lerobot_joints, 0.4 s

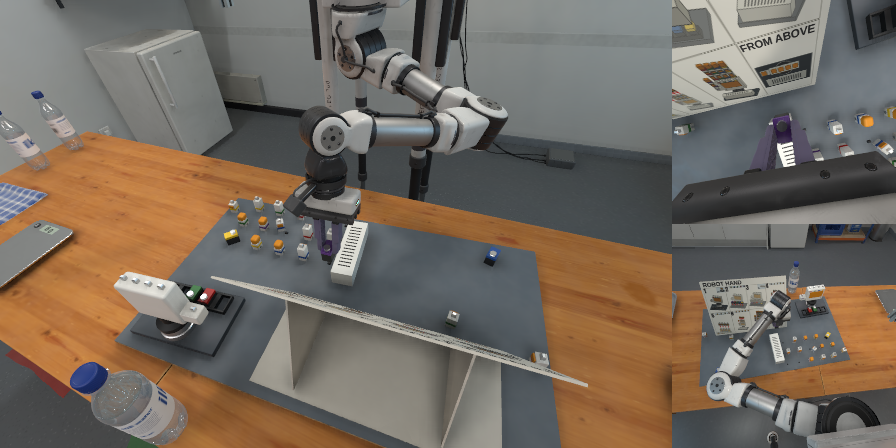R joints -70 76 79 115 -74 -99 -45, 710 109 145, 17 2 -98, 6 -100 -1, 20. Torso joints 611. Base. Camera 1057 318 591, -63 -34 -70, -41 91 -8
{"j1.pos": -69.8, "j2.pos": 76.2, "j3.pos": 78.9, "j4.pos": 115.5, "j5.pos": -74.3, "j6.pos": -99.1, "j7.pos": -45.0, "grip.pos": 18, "t1.pos": 611.2, "forward.pos": 0.0, "left.pos": 0.0, "turn_left.pos": 0.0}

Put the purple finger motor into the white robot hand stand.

{"j1.pos": -50.7, "j2.pos": 77.8, "j3.pos": 78.3, "j4.pos": 105.2, "j5.pos": -72.1, "j6.pos": -98.8, "j7.pos": -56.6, "grip.pos": 0, "t1.pos": 611.1, "forward.pos": 0.0, "left.pos": 0.0, "turn_left.pos": 0.0}
